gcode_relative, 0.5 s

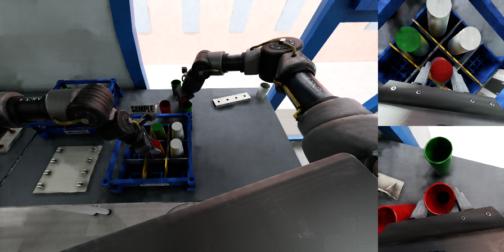R 689 -157 912, 51 14 -85, 26 -97 0, 56. L 418 32 935, 8 -34 -94, -97 -25 1, 46. Base. Head -17 54. Camera 119 -21 1452, 56 -17 -81, -29 -96 0

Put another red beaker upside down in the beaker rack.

T1 G91 G1 X-9.7 Y2.9 Z90.7 A7.7 B2.6 C0.2 S46.1
T2 G91 G1 X1.1 Y0.3 Z12.9 A-0.1 B-0.1 C0.0 S60.5
